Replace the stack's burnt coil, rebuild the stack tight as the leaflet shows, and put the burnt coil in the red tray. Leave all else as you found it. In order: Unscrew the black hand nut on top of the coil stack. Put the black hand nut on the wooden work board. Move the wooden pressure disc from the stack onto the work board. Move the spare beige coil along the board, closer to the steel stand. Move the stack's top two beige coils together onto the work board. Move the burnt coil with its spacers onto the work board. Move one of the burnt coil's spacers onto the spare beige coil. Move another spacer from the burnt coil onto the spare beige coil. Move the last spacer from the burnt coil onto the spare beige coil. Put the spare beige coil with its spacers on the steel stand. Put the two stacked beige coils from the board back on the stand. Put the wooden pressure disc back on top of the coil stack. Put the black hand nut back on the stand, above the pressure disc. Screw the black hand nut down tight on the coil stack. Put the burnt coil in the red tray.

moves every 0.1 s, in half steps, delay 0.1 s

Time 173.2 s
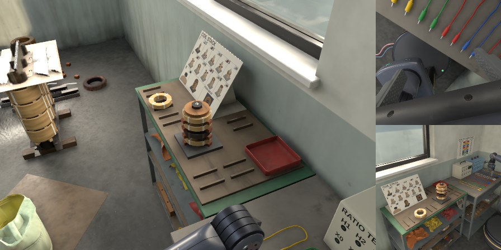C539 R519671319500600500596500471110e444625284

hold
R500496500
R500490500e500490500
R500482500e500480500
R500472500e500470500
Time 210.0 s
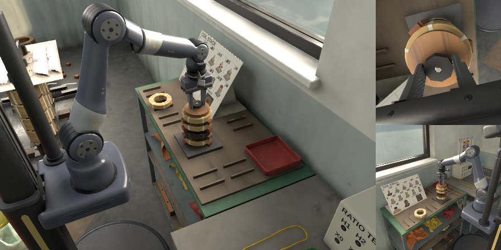C539 R505669491500600500416500446043e444571450

R500500497500388500500
R500500497500388500500
R499500496501388502500
R499500496501388502500
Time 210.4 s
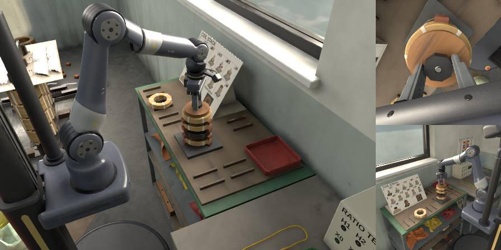C539 R506669491500600500483500401043e444571450

R499500496500386500500
R499500496500386500500
R499500496500390500500
R499500496500390500500
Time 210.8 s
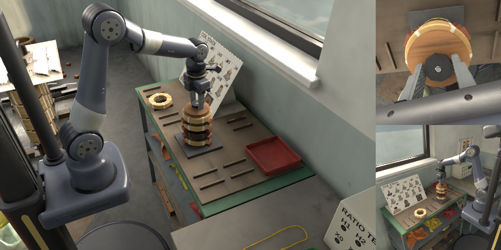C539 R505669492500600500563500422043e444571450

R499500496501390502500
R499500496501390502500
R499500496500388500500
R501500494500390500500
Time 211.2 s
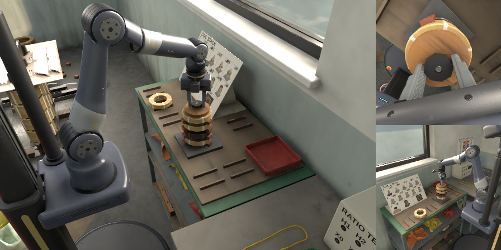C539 R505669492501600500600499495043e444571450

R501500494500390500500
R501500494500390500500
R501500494500390500500
R501500494500388500500
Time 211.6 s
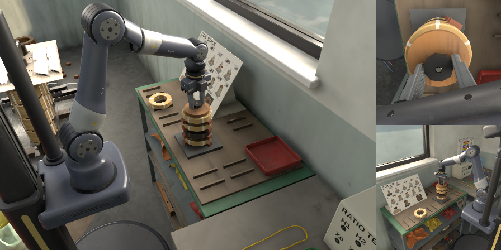C539 R505668492500600500578499562043e444570449

R501500494500390500500
R502500496500390500500
R502500496500388500500
R502500496500404500500
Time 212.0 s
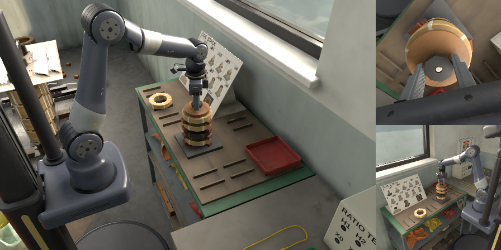C539 R505668491500600500496500600043e444570449

R502500496500450500500
R502500496500484500500
hold
hold
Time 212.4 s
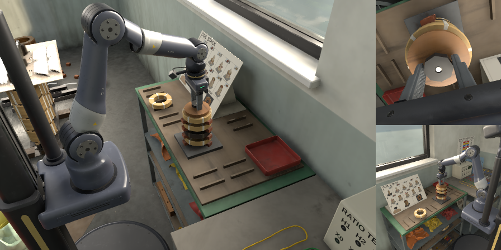C539 R505668491500600500463500593043e444570449

R500500497500500500500
hold
hold
hold
R499500498500500500500
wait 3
R500500497500500500514
R500500497500500500509
hold
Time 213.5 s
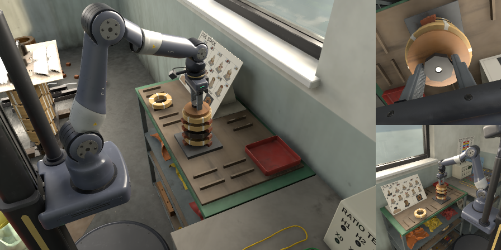C539 R505668491500600500462500592044e444570449

R499498498
R499498498500506500500
R499498498500544500500
R500498497500588500500
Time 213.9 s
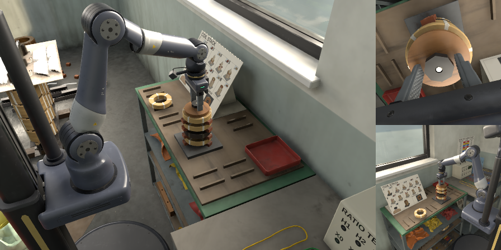C539 R505668491500600500464500593052e444570449

R500500497500606500500
R502500499500612500500
R499500498500612500500
R499498498500610500500
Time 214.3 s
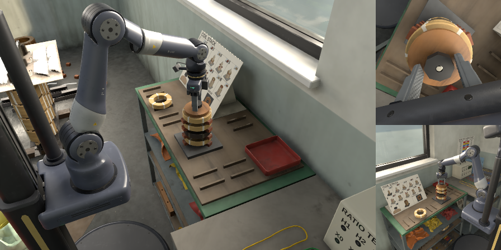C539 R505669491500600500536500593052e444571449

R499498498500610500500
R499498498500612500500
R499500498500612500500
R499500498500608500500
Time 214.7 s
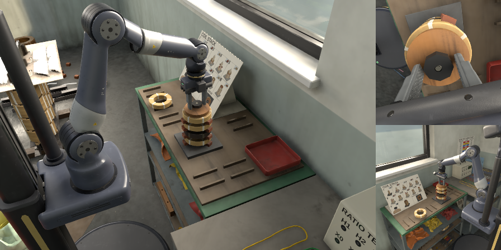C539 R505668491500600500593500536052e444570449

R500500497500612500500
R500498497500612500500
R499498498500610500500
R499498498500612500500
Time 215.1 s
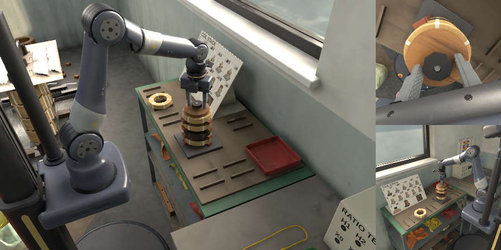C539 R506669491500600500590500456052e444570449

R499498498500612500500
R499500498500612500500
R499500498500610500500
R499498498500612500500
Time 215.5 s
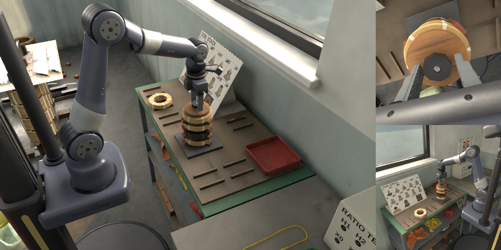C539 R505668491500600499527499404052e444571449

R502498499502610499500
R502500499502610499500
R499500498500612500500
R499498498500612500500
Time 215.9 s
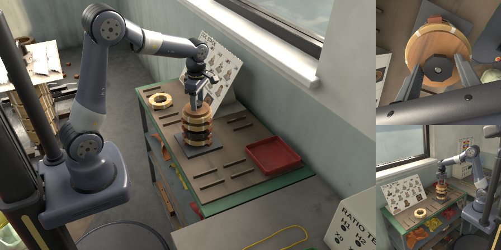C539 R506668491500600500447500415052e444571449

R499498498500610500500
R499498498500610500500
R499500498500612500500
R499500498500612500500
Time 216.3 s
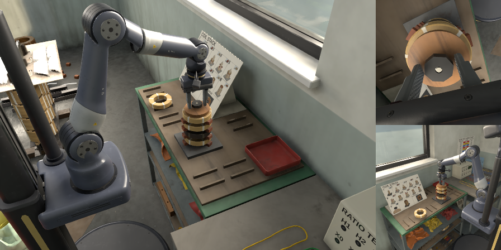C539 R506668491500600500401500483052e444571449

R499500498500608500500
R499498498500604500500
R499498498500570500500
R499498498500526500500
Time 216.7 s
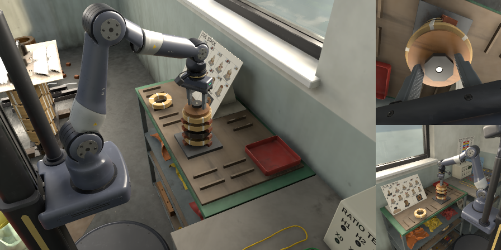C539 R505669491500600500421500561052e444571449

hold
hold
R500500497500498500478
hold
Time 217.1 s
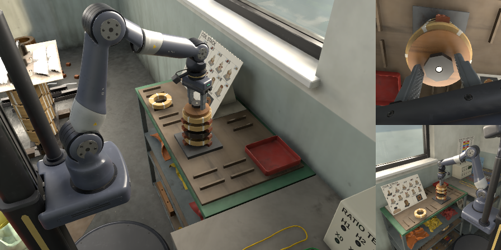C539 R505668491499600500428500570052e444571449

hold
hold
R500498497499496498500
R500498497500458497500
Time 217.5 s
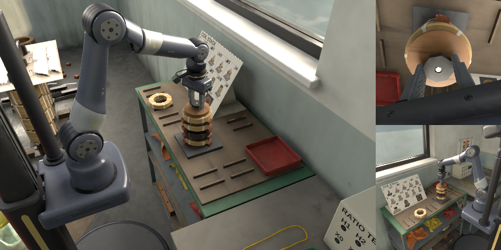C539 R505669491499600500428499569041e444571450

R500498497502416499500
R500498497500394500500
R500498497500388500500
R500498497502388499500
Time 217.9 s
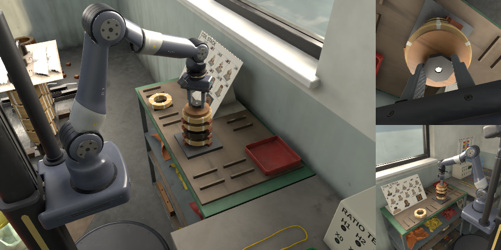C539 R505669491500600500406499535041e444571449

R500498497502390499500
R500498497500390500500
R500498497500390500500
R500498497500388500500
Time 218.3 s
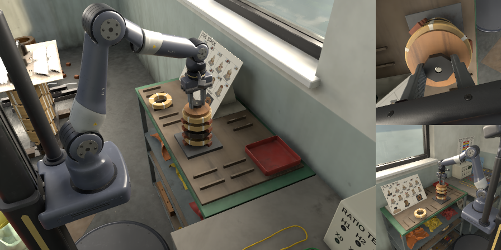C539 R505668491500600500417500445040e444571449

R500498497500388500500
R499498496500388500500
R499498496500390500500
R499498496500390500500
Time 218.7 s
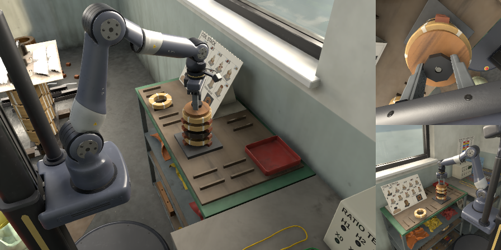C539 R506668491500600500486500401040e444571450

R499498496500388500500
R499498496500388500500
R499498496500388500500
R499498496500390500500
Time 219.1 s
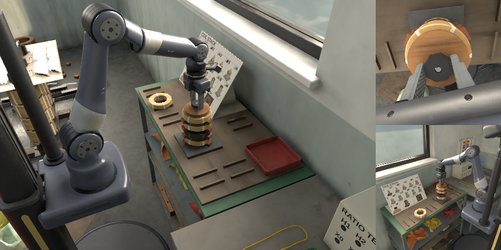C539 R505668491500600500564500423040e444571450

R499498496500386500500
R499498496500390500500
R499498496500390500500
R499498496500388500500
